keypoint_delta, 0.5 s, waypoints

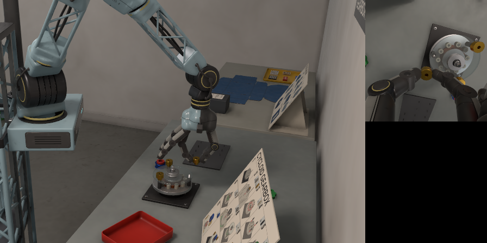R 80 651 1313, 0 100 0, -100 0 8, 17, tips 0 -21 176, 30 117 163, 0 20 179, -30 117 163. Camera 792, 2 37 93, 100 -5 0

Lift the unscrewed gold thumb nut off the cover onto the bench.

R562525558477499484524499515t500519492i500485510m500466483r500485510
